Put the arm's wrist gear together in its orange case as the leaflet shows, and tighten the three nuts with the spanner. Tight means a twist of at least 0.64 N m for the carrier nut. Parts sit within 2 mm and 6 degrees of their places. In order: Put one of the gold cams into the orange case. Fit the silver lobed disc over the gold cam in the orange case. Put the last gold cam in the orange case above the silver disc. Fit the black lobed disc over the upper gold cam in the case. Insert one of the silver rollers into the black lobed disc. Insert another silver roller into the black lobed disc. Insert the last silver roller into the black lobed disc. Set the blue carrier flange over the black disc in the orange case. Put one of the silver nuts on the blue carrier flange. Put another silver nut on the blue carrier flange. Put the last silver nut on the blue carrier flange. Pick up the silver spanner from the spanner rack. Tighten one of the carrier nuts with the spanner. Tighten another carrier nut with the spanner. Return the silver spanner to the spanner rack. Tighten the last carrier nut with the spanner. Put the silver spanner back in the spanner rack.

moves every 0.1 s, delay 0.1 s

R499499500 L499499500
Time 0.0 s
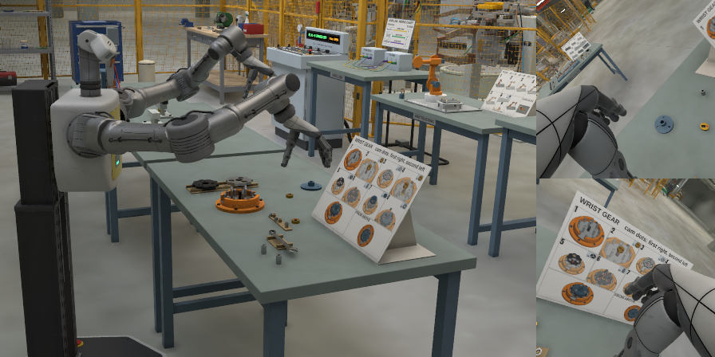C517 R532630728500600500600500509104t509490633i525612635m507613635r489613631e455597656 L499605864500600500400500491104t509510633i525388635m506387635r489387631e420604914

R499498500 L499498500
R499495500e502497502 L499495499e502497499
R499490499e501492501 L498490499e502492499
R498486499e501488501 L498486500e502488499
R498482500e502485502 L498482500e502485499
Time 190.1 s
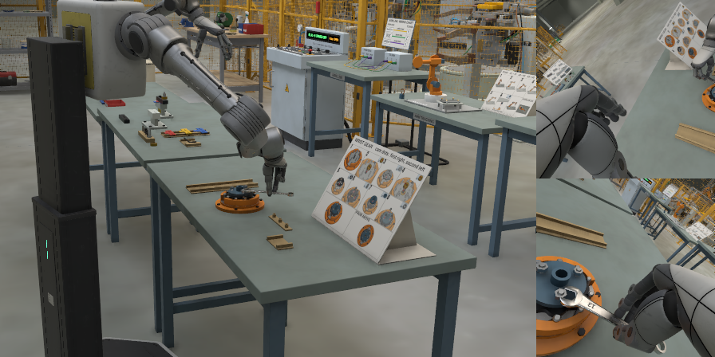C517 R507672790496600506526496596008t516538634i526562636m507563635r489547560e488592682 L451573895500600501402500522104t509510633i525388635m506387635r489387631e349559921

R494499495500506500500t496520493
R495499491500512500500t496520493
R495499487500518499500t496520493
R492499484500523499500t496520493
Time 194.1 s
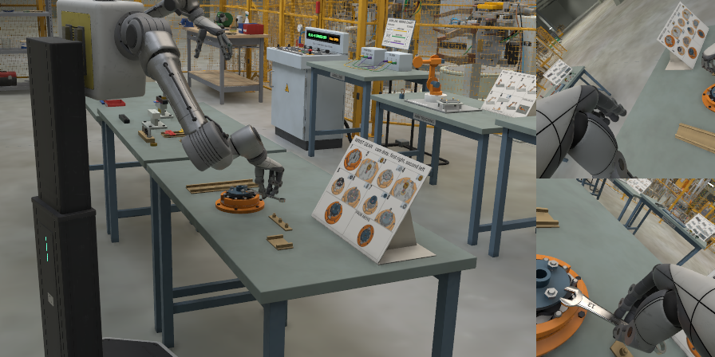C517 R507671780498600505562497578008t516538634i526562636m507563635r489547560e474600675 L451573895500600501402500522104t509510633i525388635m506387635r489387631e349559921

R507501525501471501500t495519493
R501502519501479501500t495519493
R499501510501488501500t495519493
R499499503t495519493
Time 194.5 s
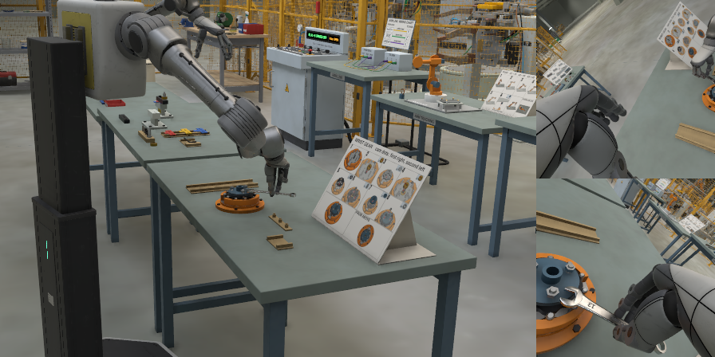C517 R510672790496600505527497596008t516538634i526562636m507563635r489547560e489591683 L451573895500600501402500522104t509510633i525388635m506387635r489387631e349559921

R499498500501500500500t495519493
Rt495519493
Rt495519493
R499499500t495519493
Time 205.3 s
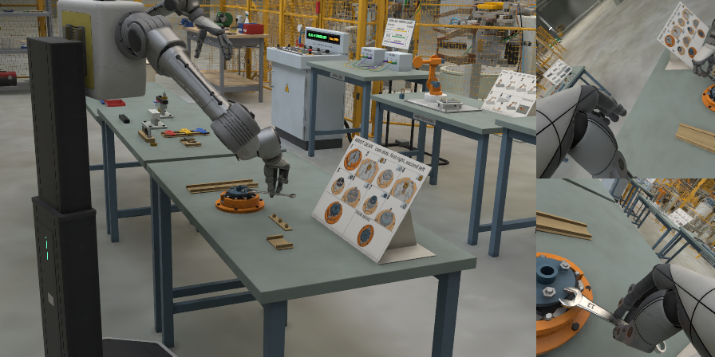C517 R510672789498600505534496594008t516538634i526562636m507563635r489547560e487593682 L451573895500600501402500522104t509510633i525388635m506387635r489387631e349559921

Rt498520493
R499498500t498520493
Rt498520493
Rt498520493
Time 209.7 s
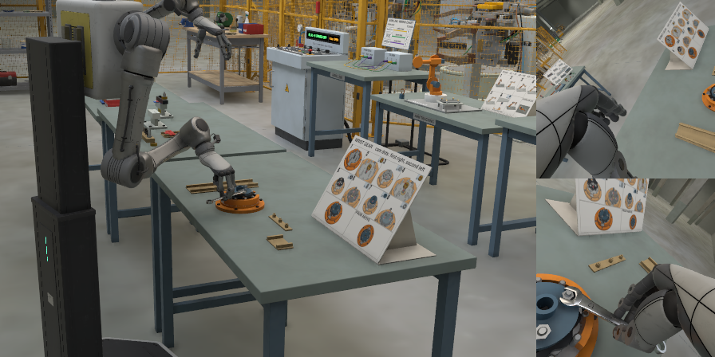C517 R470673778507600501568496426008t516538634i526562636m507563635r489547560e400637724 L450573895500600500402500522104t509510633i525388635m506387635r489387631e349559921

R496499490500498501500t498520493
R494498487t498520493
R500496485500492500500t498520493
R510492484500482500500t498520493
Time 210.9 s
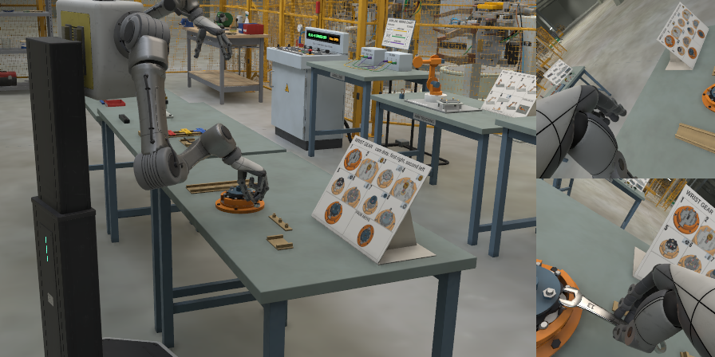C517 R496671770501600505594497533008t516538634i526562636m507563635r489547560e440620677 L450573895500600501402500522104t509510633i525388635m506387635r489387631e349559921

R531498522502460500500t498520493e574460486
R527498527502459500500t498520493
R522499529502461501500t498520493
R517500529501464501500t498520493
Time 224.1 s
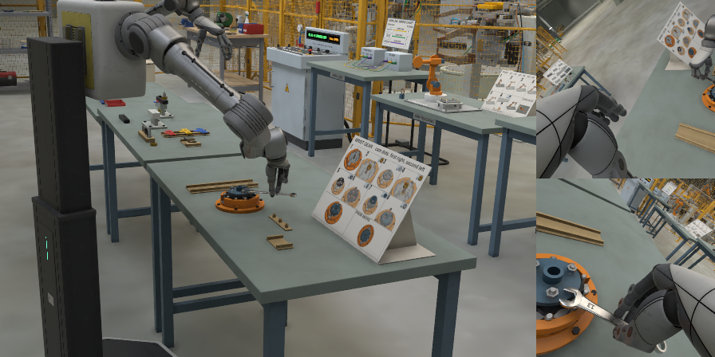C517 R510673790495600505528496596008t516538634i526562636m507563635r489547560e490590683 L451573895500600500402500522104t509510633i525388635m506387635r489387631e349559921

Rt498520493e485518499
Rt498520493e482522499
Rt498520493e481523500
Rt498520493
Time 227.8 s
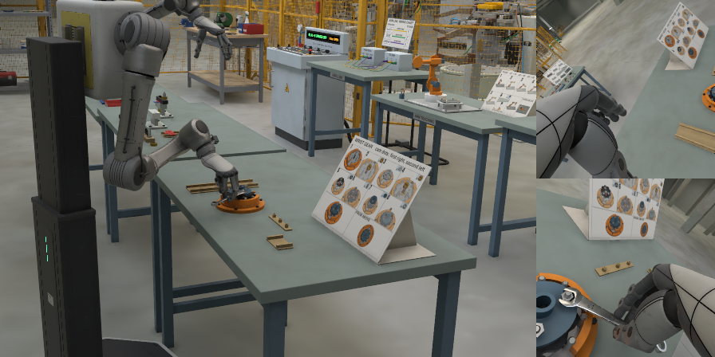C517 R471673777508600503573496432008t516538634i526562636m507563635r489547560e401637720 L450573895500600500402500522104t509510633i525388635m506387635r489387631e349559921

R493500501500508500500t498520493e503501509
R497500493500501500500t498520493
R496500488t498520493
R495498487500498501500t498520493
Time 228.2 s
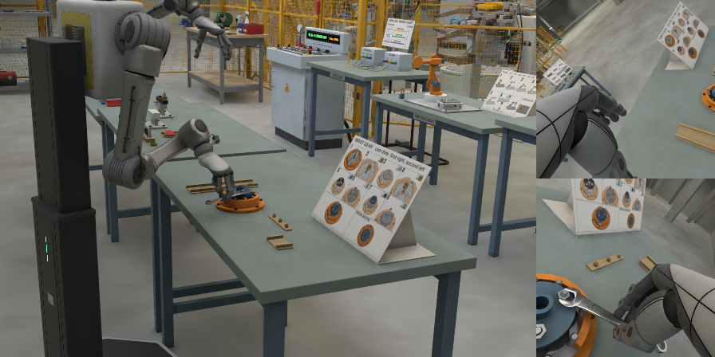C517 R469673776508600502569496427008t516538634i526562636m507563635r489547560e401636720 L451573895500600500402500522104t509510633i525388635m506387635r489387631e349559921

R502495486500490500500t498520493
R512492484500480500500t498520493
R523494483500471500500t498520493e530493447
R533497484501464500500t498520493e543488438
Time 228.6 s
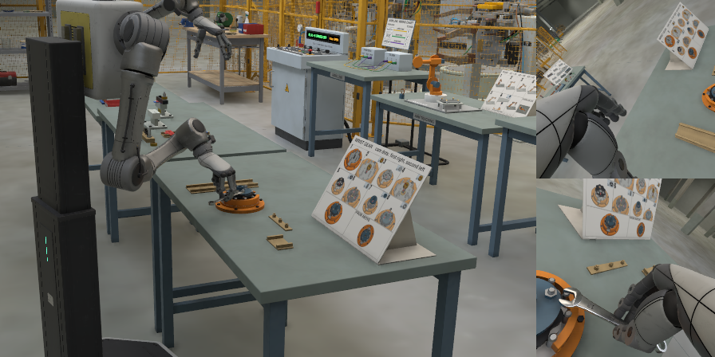C517 R475671769507600504589496455008t516538634i526562636m507563635r489547560e406635705 L450573895500600500402500522104t509510633i525388635m506387635r489387631e349559921

R538499489501460500500t498520493e552482438
R538499495501459500500t498520493e557475443
R538498502501459500500t498520493e562469451
R537498508501459500500t498520493e567465460
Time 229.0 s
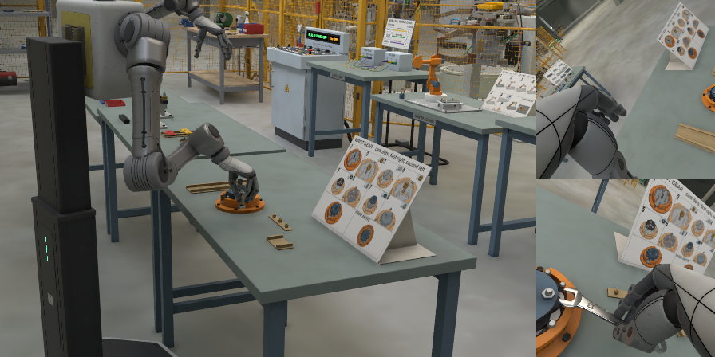C517 R490671768503600506600497506008t516538634i526562636m507563635r489547560e430625680 L451573895500600501402500522104t509510633i525388635m506387635r489387631e349559921

R536498513501459500500t498520493e570462470
R533498518501460500500t498520493e571460481
R530498523502460500500t498520493e573458493
R526498527502460501500t498520493
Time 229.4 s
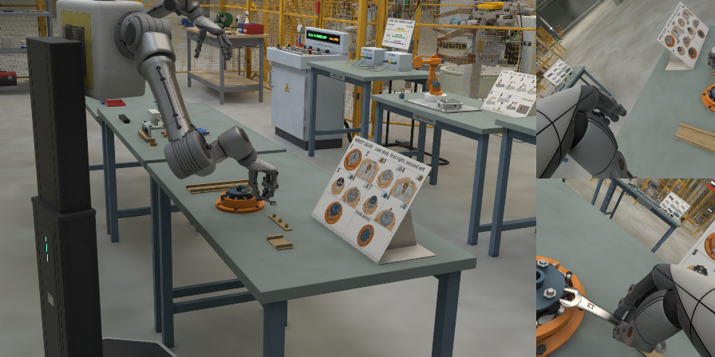C517 R504672776499600506578497562008t516538634i526562636m507563635r489547560e461608672 L451573895500600501402500522104t509510633i525388635m506387635r489387631e349559921

R521499528502462501500t498520493
R515500528501465501500t498520493
R508500525501471500500t498520493
R502500520501478500500t498520493
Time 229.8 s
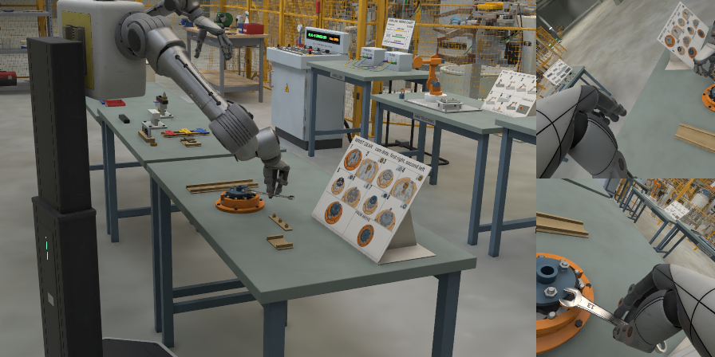C517 R510672787495600505537497593008t516538634i526562636m507563635r489547560e486593680 L451573895500600501402500522104t509510633i525388635m506387635r489387631e349559921

R499501511501487501500t498520493
R499500504501495501500t498520493
Rt498520493
Rt498520493
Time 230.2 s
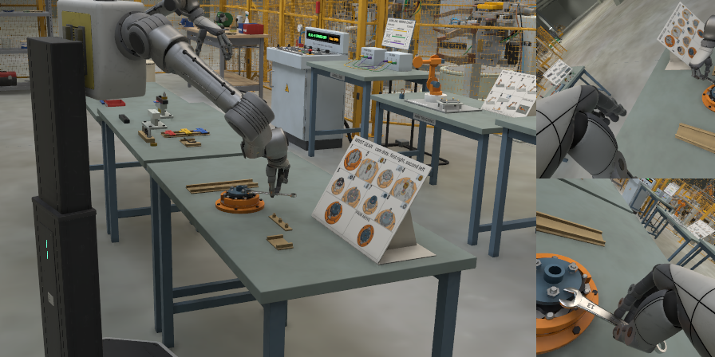C517 R510673790494600505526496596008t516538634i526562636m507563635r489547560e491589684 L451573895500600501402500522104t509510633i525388635m506387635r489387631e349559921

Rt498520493
Rt498520493e496506501
Rt498520493e489515499
Rt498520493e484520498
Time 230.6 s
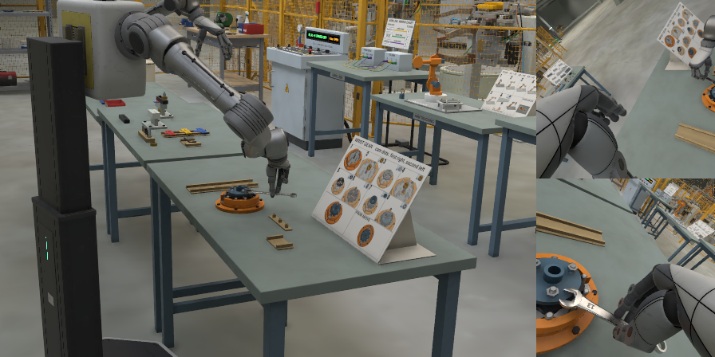C517 R510673790494600505526496596008t516538634i526562636m507563635r489547560e489592683 L451573895500600500402500522104t509510633i525388635m506387635r489387631e349559921

Rt498520493e482522499
Rt498520493e484519501
Rt498520493
Rt498520493
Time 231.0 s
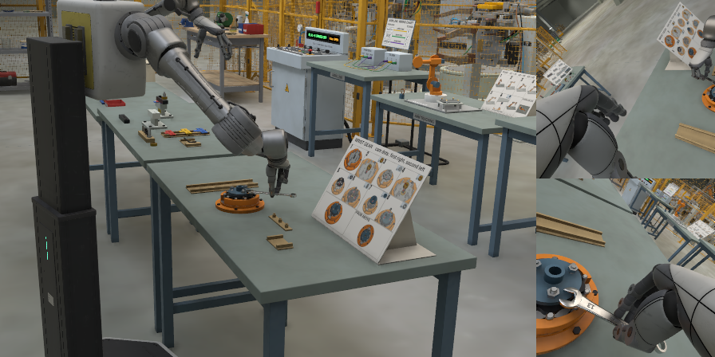C517 R510673790494600505526496596008t516538634i526562636m507563635r489547560e483599683 L450573895500600501402500522104t509510633i525388635m506387635r489387631e349559921

Rt498520493
Rt498520493
Rt498520493
R497498500t498520493
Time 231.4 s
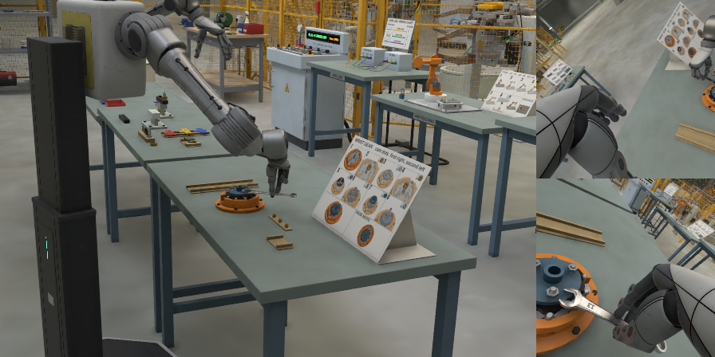C517 R510673790494600505526496596008t516538634i526562636m507563635r489547560e482599683 L451573895500600500402500522104t509510633i525388635m506387635r489387631e349559921

R496498500500499500500t498520493
R494499501501498500500t498520493
R492499500t498520493
R491499499t498520493
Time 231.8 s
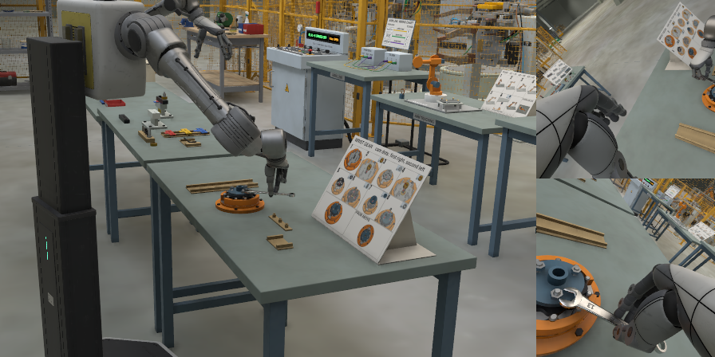C517 R508673791494600506525496597008t516538634i526562636m507563635r489547560e482599682 L451573895500600501402500522104t509510633i525388635m506387635r489387631e349559921

R492499499t498520493
R494499497500503500500t498520493
R495499493500509500500t498520493
R495499488500516500500t498520493
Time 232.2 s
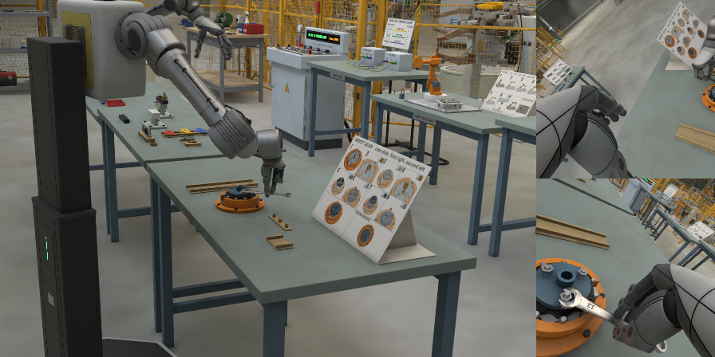C517 R506673789494600506530496595008t516538634i526562636m507563635r489547560e478602680 L451573895500600500402500522104t509510633i525388635m506387635r489387631e349559921

R494499484500521500500t498520493
R491500482500525500500t498520493
R488501481500528500500t498520493
R486500482499529499500t498520493
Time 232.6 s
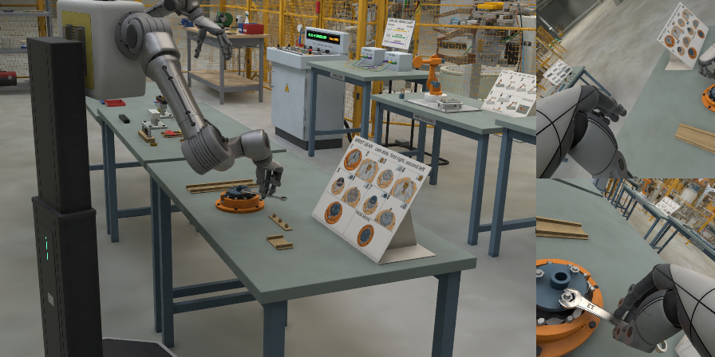C517 R502673782496600509562496579008t516538634i526562636m507563635r489547560e457614676 L451573895500600500402500522104t509510633i525388635m506387635r489387631e349559921

R484499483499530499500t498520493
R483499485499530499500t498520493
R481501486499530500500t498520493
R480501488500530500500t498520493
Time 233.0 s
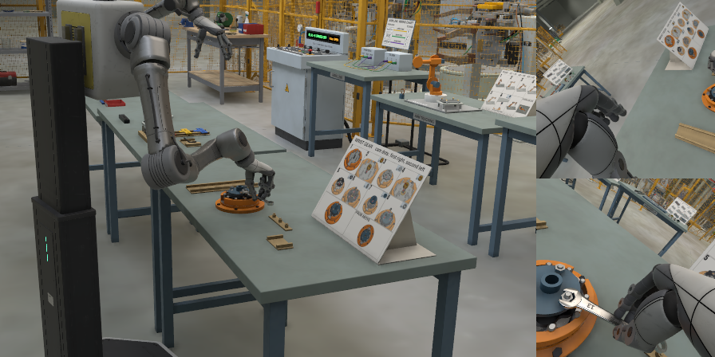C517 R496673776499600509590496544008t516538634i526562636m507563635r489547560e430626682 L450573895500600500402500522104t509510633i525388635m506387635r489387631e349559921

R478500491499530499500t498520493e445519533
R477500493499530499500t498520493e449516537
R477500496499530500500t498520493e455513539
R477500498499530500500t498520493e473509532
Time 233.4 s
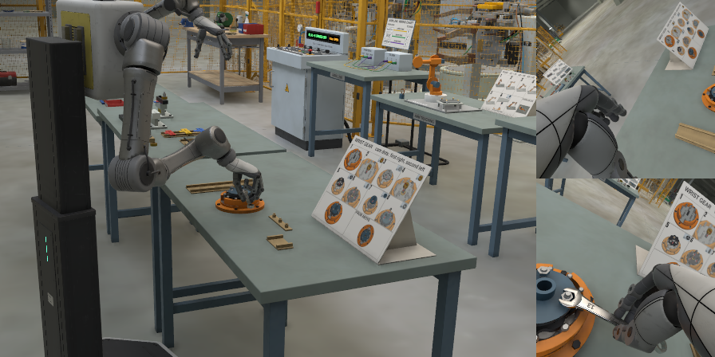C517 R487673773504600508600496501008t516538634i526562636m507563635r489547560e408633697 L450573895500600500402500522104t509510633i525388635m506387635r489387631e349559921

R477500501499530500500t498520493e493506524
R477500504499530500500t498520493e504507522
R478500506500530500500t498520493e507508526
R479500508500529501500t498520493e497508535
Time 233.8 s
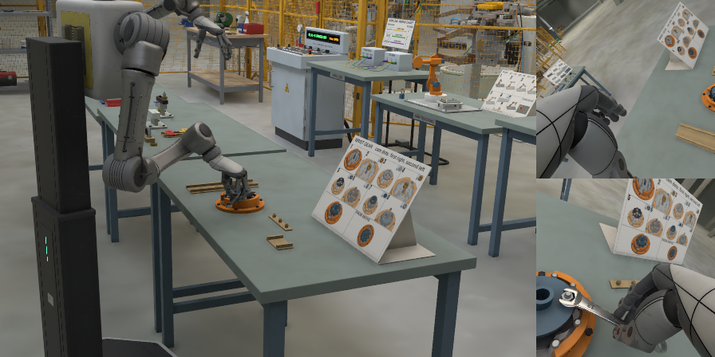C517 R477673774507600506590496457008t516538634i526562636m507563635r489547560e406635706 L450573895500600500402500522104t509510633i525388635m506387635r489387631e349559921

R481499509499527501500t498520493e487506543
R484499509499523501500t498520493e485503542
R488500509500519500500t498520493e493502533
R492500504500512500500t498520493e500502518
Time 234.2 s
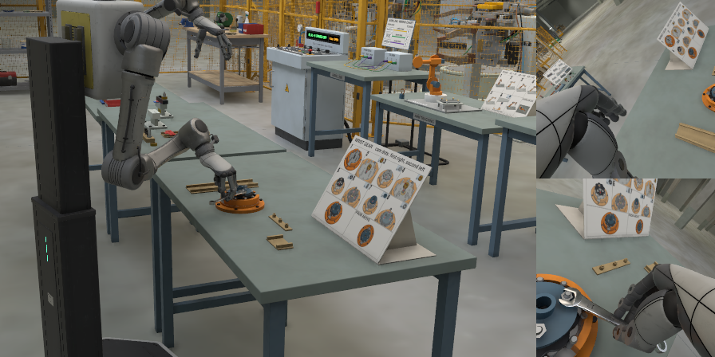C517 R470673778509600503570496429008t516538634i526562636m507563635r489547560e401637722 L450573895500600500402500522104t509510633i525388635m506387635r489387631e349559921

R496500496500503501500t498520493e502501501
R496500490t498520493
R495499487500498500500t498520493
R499495486499493500500t498520493
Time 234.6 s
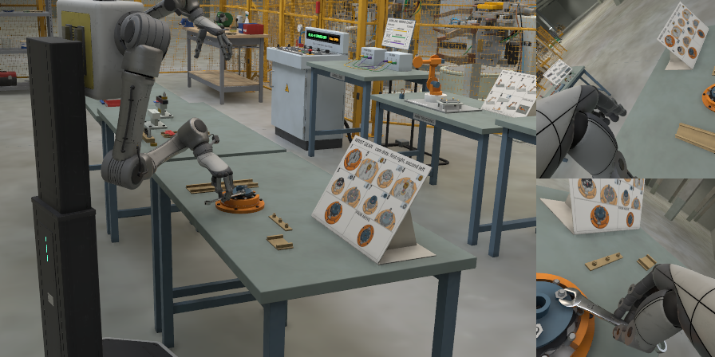C517 R468673775508600503568497427008t516538634i526562636m507563635r489547560e400636719 L451573895500600500402500522104t509510633i525388635m506387635r489387631e349559921

R508492484500484500500t498520493
R519493483500475500500t498520493e524495452
R530496483500466500500t498520493e538490440
R536499487501461500500t498520493e548484437
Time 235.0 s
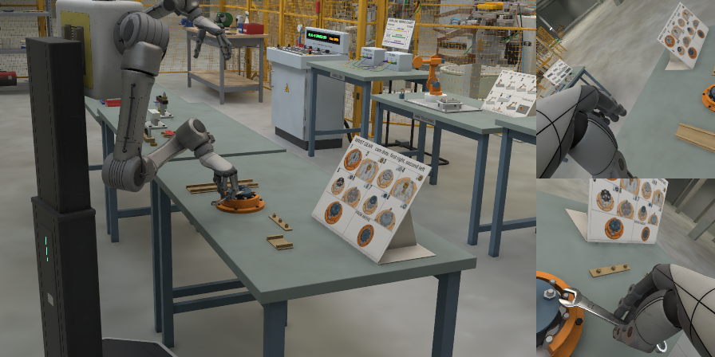C517 R476671769507600504590496456008t516538634i526562636m507563635r489547560e409634700 L450573895500600500402500522104t509510633i525388635m506387635r489387631e349559921

R538499493501459500500t498520493e555478440
R538498499501459500500t498520493e561472447
R538498505501459500500t498520493e565466455
R536498510501460500500t498520493e569462465
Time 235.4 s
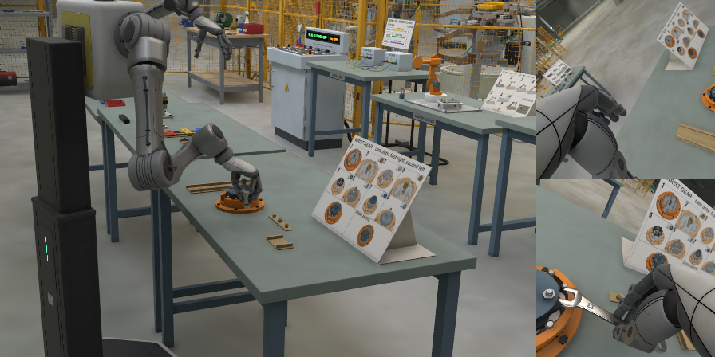C517 R492671768502600507599497515008t516538634i526562636m507563635r489547560e434623678 L450573895500600501402500522104t509510633i525388635m506387635r489387631e349559921

R534498516501460500500t498520493e572460476
R532499521502459500500t498520493e573458488
R528498526502459500500t498520493e574456500
R523497528501461500500t498520493
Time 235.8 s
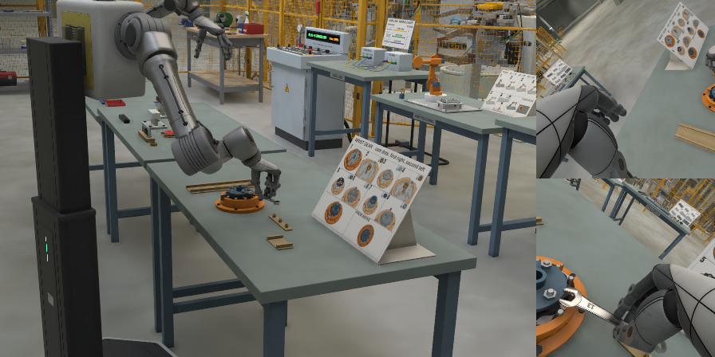C517 R505672777498600507572497569008t516538634i526562636m507563635r489547560e465605672 L451573895500600501402500522104t509510633i525388635m506387635r489387631e349559921

R518499530501463501500t498520493
R511500527502468501500t498520493
R504501522502475501500t498520493
R500501514501483500500t498520493
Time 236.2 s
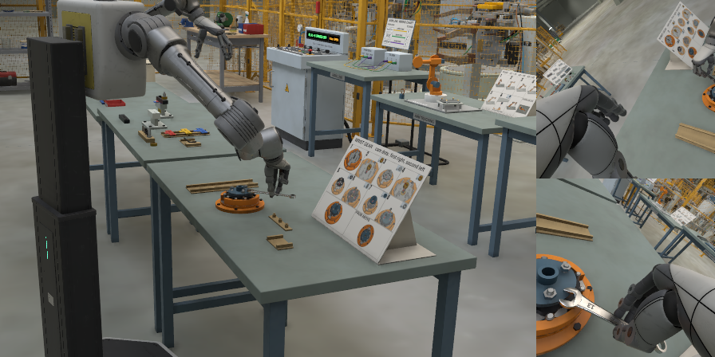C517 R510673789494600506533496594008t516538634i526562636m507563635r489547560e488591682 L451573895500600501402500522104t509510633i525388635m506387635r489387631e349559921

R499499506t498520493
Rt498520493
R499499499500500501500t498520493
Rt498520493
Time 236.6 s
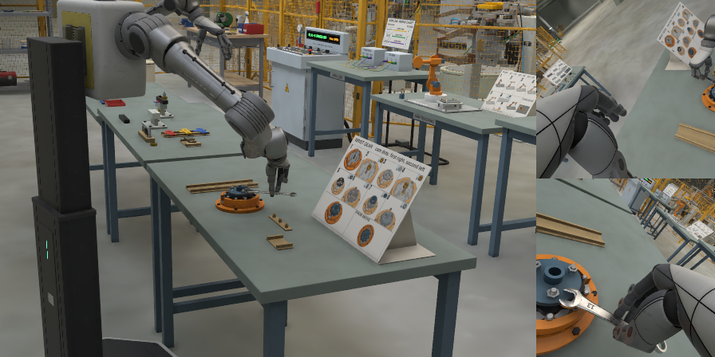C517 R510673790494600506526496596008t516538634i526562636m507563635r489547560e491588684 L450573894500600501402500522104t509510633i525388635m506387635r489387631e349559921

Rt498520493
Rt498520493e498504501
Rt498520493e491512499
R498499500t498520493e485518498
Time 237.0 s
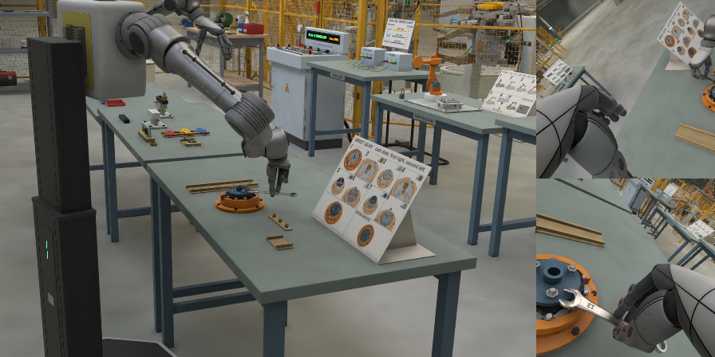C517 R510673790493600506527496596008t516538634i526562636m507563635r489547560e490590683 L451573895500600500402500522104t509510633i525388635m506387635r489387631e349559921

Rt498520493e483522499
Rt498520493e483521500
Rt498520493
Rt498520493
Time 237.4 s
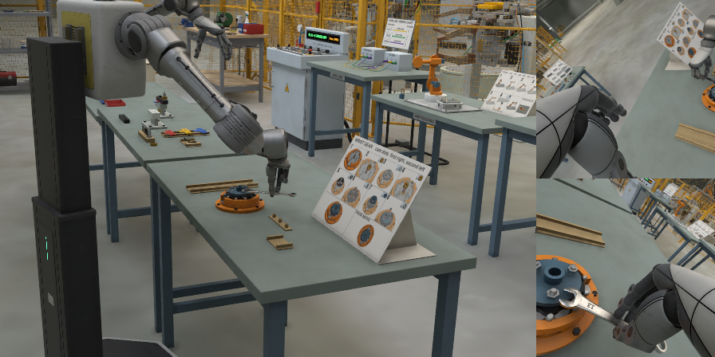C517 R510673791493600506526496596008t516538634i526562636m507563635r489547560e483598683 L450572895500600501402500522104t509510633i525388635m506387635r489387631e349559921

Rt498520493
Rt498520493
R499499499t498520493
Rt498520493
R497499499t498520493
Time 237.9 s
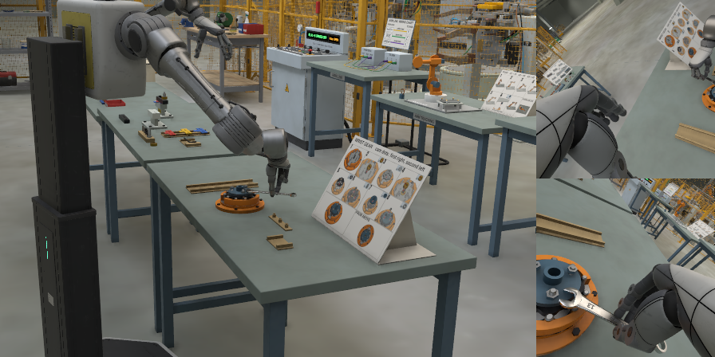C517 R510673791494600506527496596008t516538634i526562636m507563635r489547560e483598683 L451573895500600501402500522104t509510633i525388635m506387635r489387631e349559921

R495500499t498520493
R492500499t498520493
R491499499t498520493
R491499499t498520493
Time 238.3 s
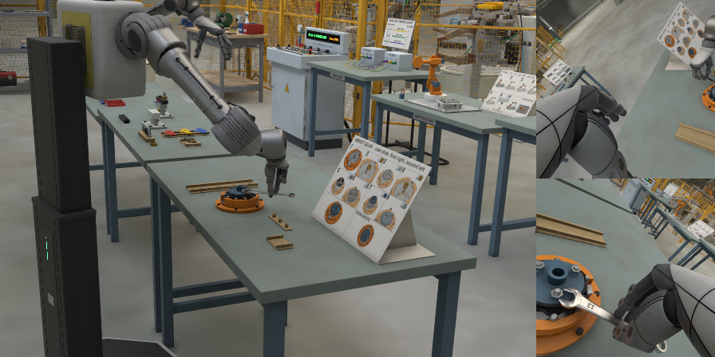C517 R508673790494600505526496596008t516538634i526562636m507563635r489547560e482599682 L451573895500600501402500522104t509510633i525388635m506387635r489387631e349559921

R493498498500502499500t498520493
R494499495500507500500t498520493
R495499490500513500500t498520493
R494500485500519500500t498520493
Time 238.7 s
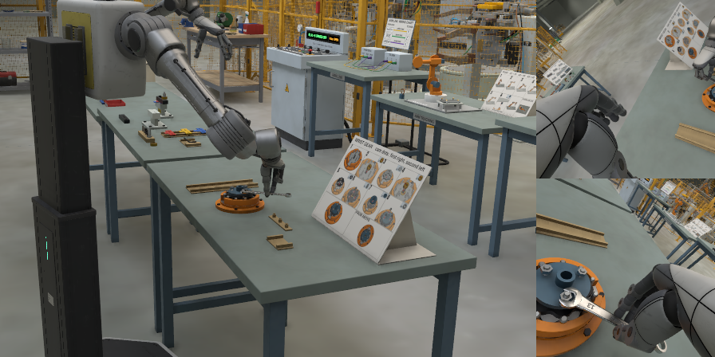C517 R505673789494600506533496594008t516538634i526562636m507563635r489547560e475603679 L451573895500600500402500522104t509510633i525388635m506387635r489387631e349559921

R492500483500523500500t498520493
R489499482500527499500t498520493
R487500482500529499500t498520493
R485500482500530499500t498520493
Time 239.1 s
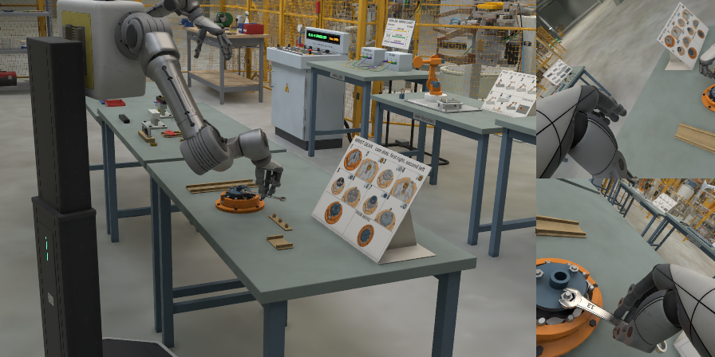C517 R502673782496600508564496576008t516538634i526562636m507563635r489547560e453616676 L451573895500600500402500522104t509510633i525388635m506387635r489387631e349559921

R483499484499530499500t498520493
R481500486499530500500t498520493
R480500488499530500500t498520493
R479500491499530499500t498520493
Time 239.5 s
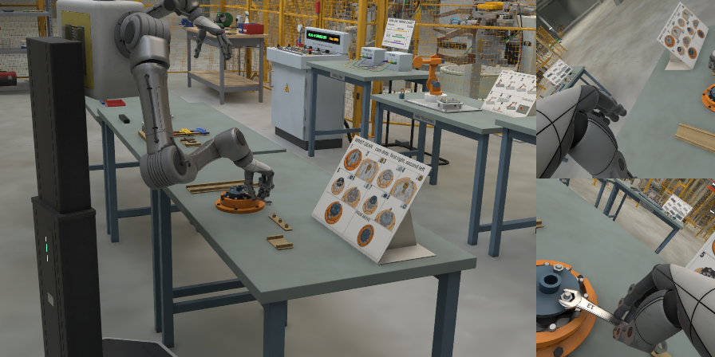C517 R495673775500600509591497541008t516538634i526562636m507563635r489547560e426627684 L450573895500600500402500522104t509510633i525388635m506387635r489387631e349559921

R477500493499530499500t498520493
R476501495500530500500t498520493
R476501498500530500500t498520493e467510534
R477500501499530500500t498520493e490507525
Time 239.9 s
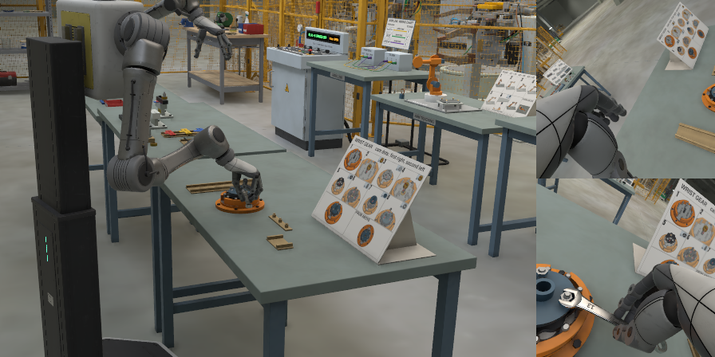C517 R486673772504600508600497497008t516538634i526562636m507563635r489547560e406633699 L450573895500600500402500522104t509510633i525388635m506387635r489387631e349559921

R478500503499529500500t498520493e503507522
R479500505499529500500t498520493e509508524
R479501508500529501500t498520493e503508533
R480500510500528501500t498520493e491506541
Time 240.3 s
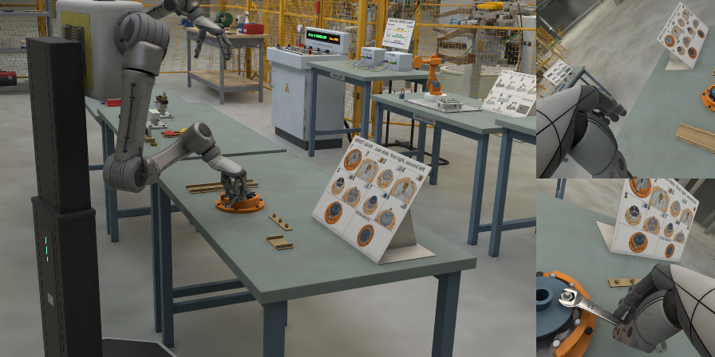C517 R477673774507600505589496455008t516538634i526562636m507563635r489547560e406636709 L451573895500600500402500522104t509510633i525388635m506387635r489387631e349559921

R483499510499525501500t498520493e485504544
R487499509499520501500t498520493e489503538
R490500507500515500500t498520493e498502525
R494500500500507500500t498520493e502501507
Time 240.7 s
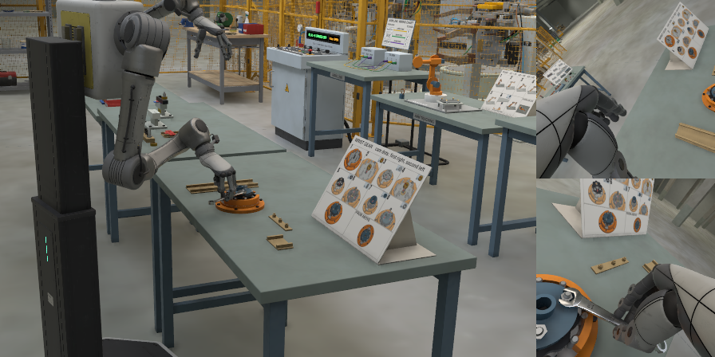C517 R470673778508600503569496428008t516538634i526562636m507563635r489547560e401637723 L450573895500600500402500522104t509510633i525388635m506387635r489387631e349559921

R497499492500500501500t498520493
R496499488t498520493
R495497487500497500500t498520493
R503494485500488500500t498520493
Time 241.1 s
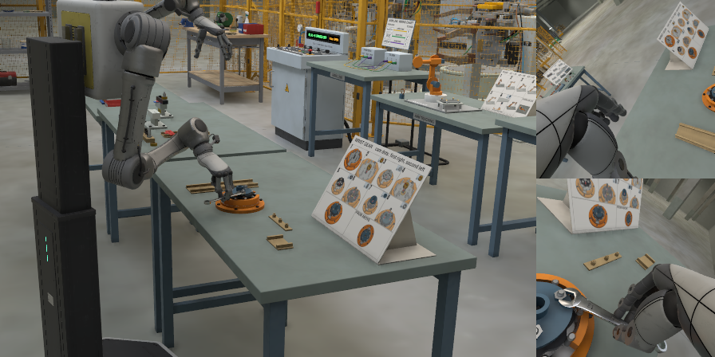C517 R468673775508600503567497426008t516538634i526562636m507563635r489547560e400636719 L451573895500600501402500522104t509510633i525388635m506387635r489387631e349559921

R515492483500478500500t498520493
R526495482500469500500t498520493e533493444
R534498484500462500500t498520493e546487436
R538499489501459500500t498520493e553480437
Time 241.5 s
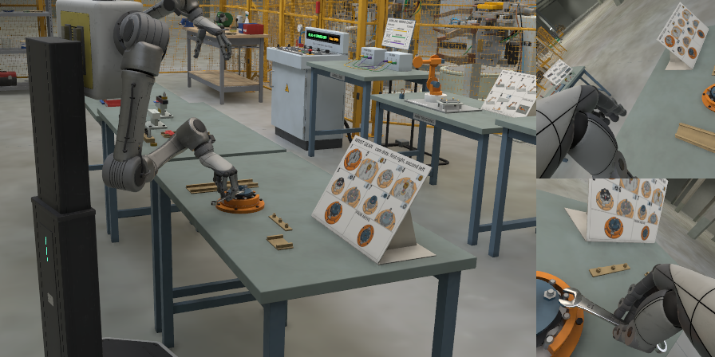C517 R476671769506600504589496455008t516538634i526562636m507563635r489547560e412633697 L450573895500600500402500522104t509510633i525388635m506387635r489387631e349559921

R539499496501459500500t498520493e558474443
R538498503501459499500t498520493e563468451
R537498508501459500500t498520493e567464460
R535498513501459500500t498520493e570461471
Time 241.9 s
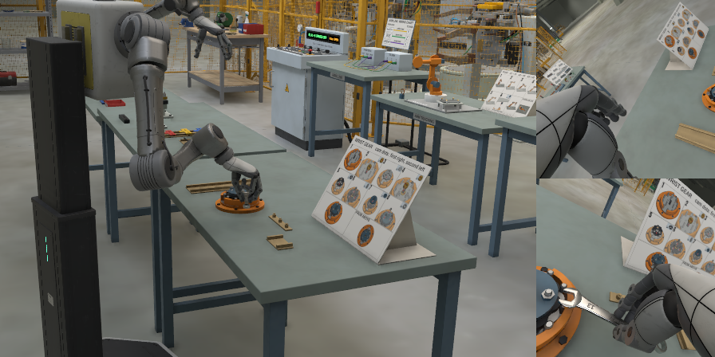C517 R492671768503600507599496515008t516538634i526562636m507563635r489547560e439620676 L451573895500600501402500522104t509510633i525388635m506387635r489387631e349559921

R534498519501459500500t498520493e572458482
R530498524502459500500t498520493e573457495
R526498527502460501500t498520493e572456506
R521499529501462501500t498520493e568458516
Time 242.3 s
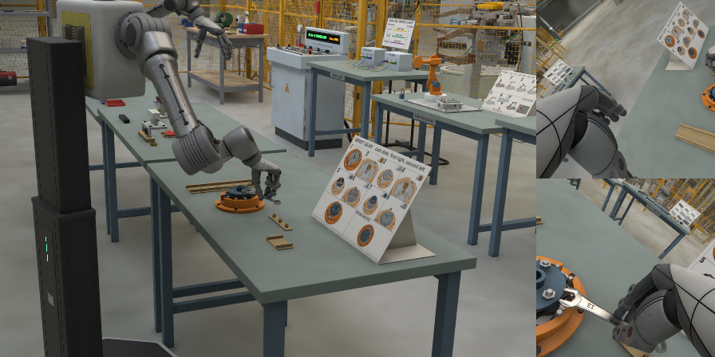C517 R505672777498600507572497569008t516538634i526562636m507563635r489547560e469603673 L451573895500600501402500522104t509510633i525388635m506387635r489387631e349559921

R515499528501466500500t498520493e561461524
R507500524501472500500t498520493
R501501518501479501500t498520493i498489496
R499500509501489501500t498520493
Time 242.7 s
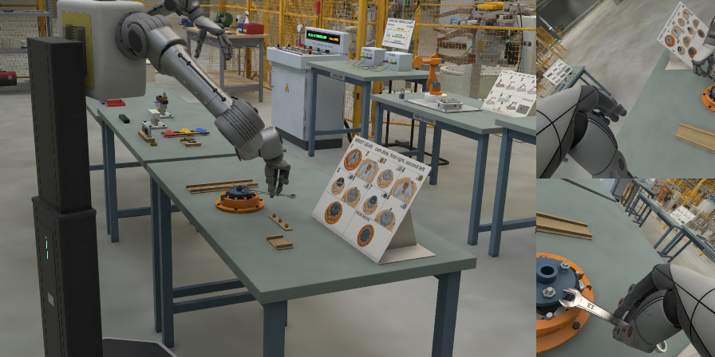C517 R510672789495600505534497594008t516538634i526562636m507563635r489547560e490590683 L451573895500600501402500522104t509510633i525388635m506387635r489387631e349559921

R499499502t498520493
Rt498520493
Rt498520493
Rt498520493
